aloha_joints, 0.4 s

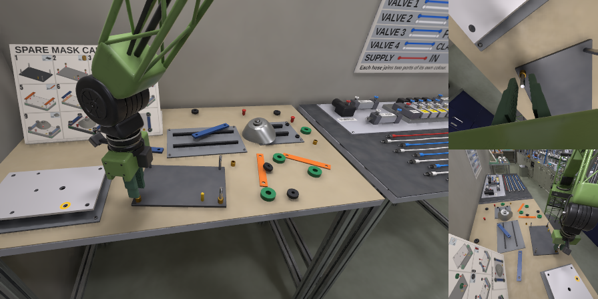R joints -1 47 94 1 40 -18, 923 13 36, -1 1 -100, 31 -95 -1, 22. Torso joints 641. Base. Camera 603 286 446, 30 -76 -58, -91 -40 6
[-0.013, 0.826, 1.633, 0.011, 0.690, -0.309, 0.21, 0.641, 0.000, 0.000, 0.000]

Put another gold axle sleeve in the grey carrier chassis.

[0.041, 0.739, 1.714, 0.008, 0.695, -0.427, 0.21, 0.641, 0.000, 0.000, 0.000]
